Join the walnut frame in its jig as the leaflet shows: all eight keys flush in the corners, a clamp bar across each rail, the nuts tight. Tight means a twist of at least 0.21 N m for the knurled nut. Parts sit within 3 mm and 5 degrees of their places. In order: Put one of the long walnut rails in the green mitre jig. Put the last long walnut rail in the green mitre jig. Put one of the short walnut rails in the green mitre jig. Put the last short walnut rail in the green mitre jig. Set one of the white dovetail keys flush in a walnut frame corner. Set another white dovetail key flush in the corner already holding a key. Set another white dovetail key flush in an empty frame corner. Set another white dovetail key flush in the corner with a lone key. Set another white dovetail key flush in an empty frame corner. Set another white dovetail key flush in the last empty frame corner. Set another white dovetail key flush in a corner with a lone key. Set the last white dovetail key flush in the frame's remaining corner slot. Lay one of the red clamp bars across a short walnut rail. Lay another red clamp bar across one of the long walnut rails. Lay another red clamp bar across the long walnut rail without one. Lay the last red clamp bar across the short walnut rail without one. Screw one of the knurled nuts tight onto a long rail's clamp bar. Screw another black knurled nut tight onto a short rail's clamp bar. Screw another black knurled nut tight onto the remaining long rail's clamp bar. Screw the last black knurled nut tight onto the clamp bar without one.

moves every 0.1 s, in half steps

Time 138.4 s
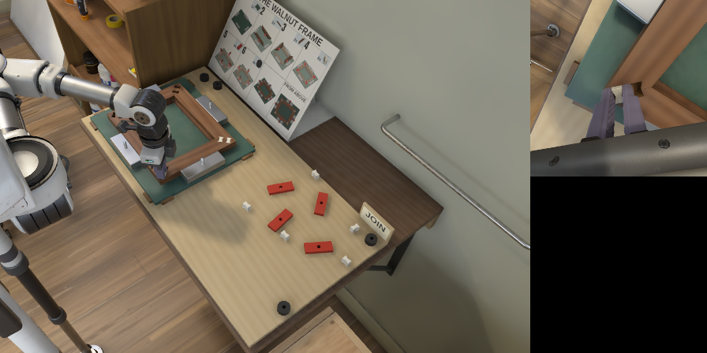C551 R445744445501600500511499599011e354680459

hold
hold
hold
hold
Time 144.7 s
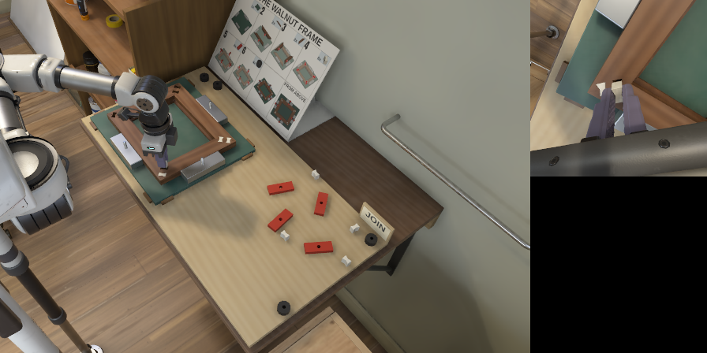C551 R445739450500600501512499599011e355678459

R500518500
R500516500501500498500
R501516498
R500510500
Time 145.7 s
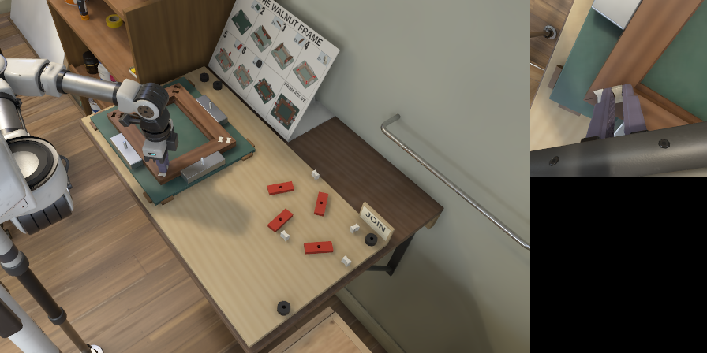C551 R445744450501600501512499599011e354680459

hold
hold
hold
R501496498
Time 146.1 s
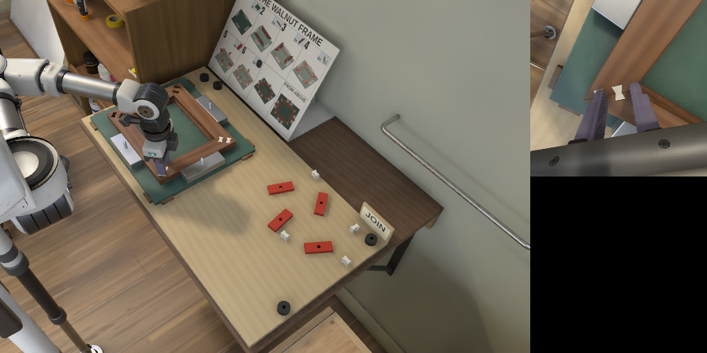C551 R445744450501600501512499599028e354680459

R507480496
R517462491500504500500
R550454473500514500500
R583456454500522500500
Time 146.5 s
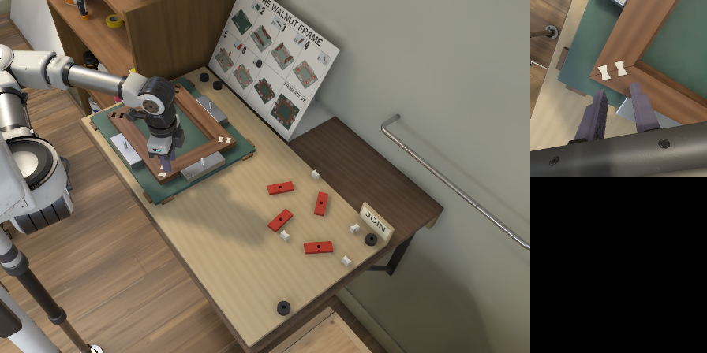C551 R452736446501600501518499598028e360677462

R605470442499528502500
R612484436499530502500
R614492435500530500500
R615498433499530498500
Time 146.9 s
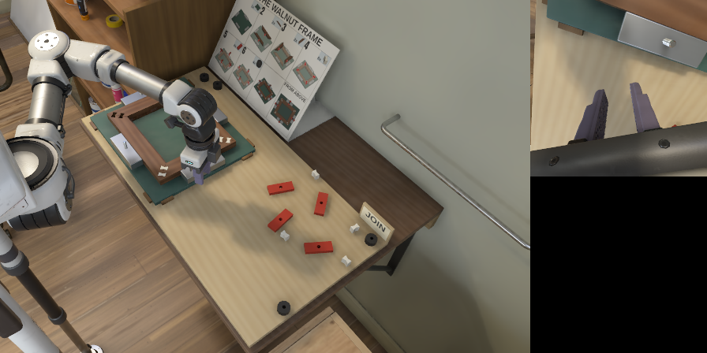C551 R476732432500600501538499592028e389672470

R616500435499530498500
R616502435500530500500e646508494
R616502435500530500500
R614504435501530498500
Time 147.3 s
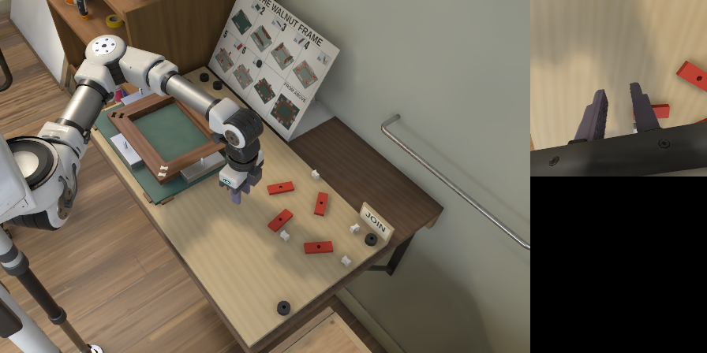C551 R500733418500600500558500582028e420673469

R614510435499530498500
R611520438499530498500
R594534447501526498500
R571542461501518498500
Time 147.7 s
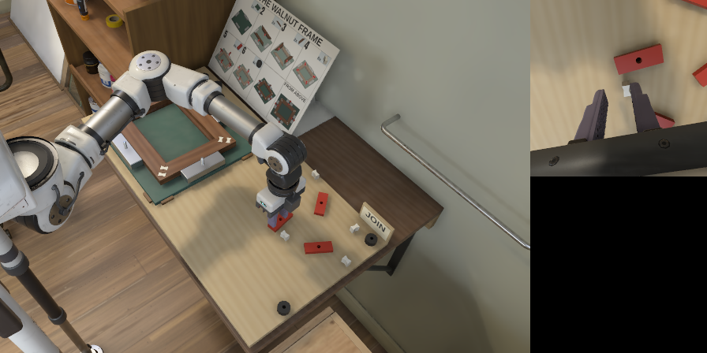C551 R521738405500600500573500569028e445676460

R540538479501510498500
R516530495
R504516501
hold
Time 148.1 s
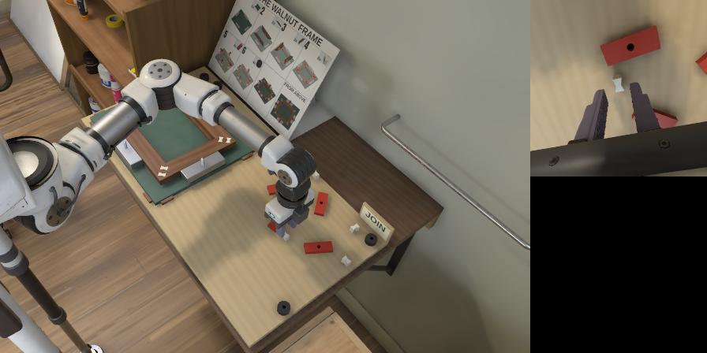C551 R524743403501600500574499567028e451679457

hold
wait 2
R500512500
R500524500
R500528500
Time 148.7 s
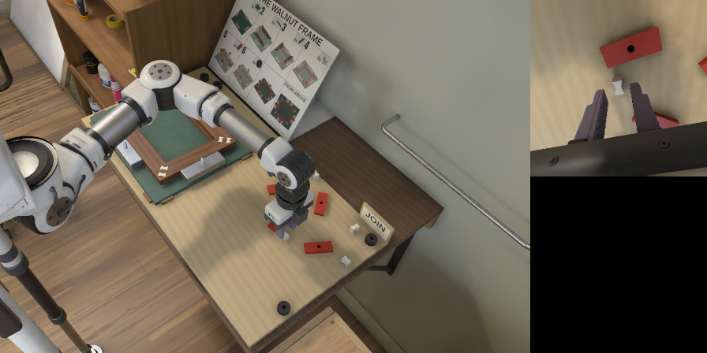C551 R524745404501600500574499567028e451680457

R500522500
R499516502
R499510502
R500506500
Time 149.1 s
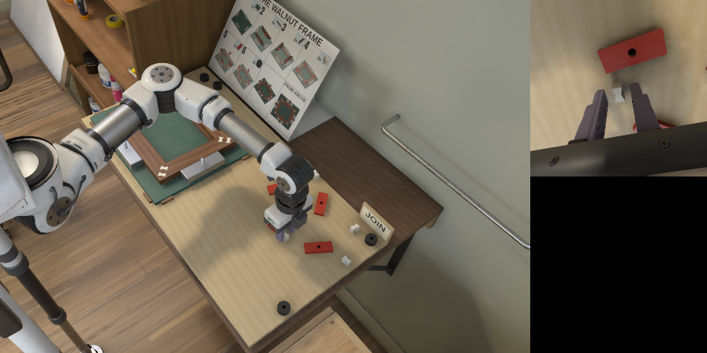C551 R524749404501600500574499567028e451682457

hold
hold
R500500500500500500472
hold
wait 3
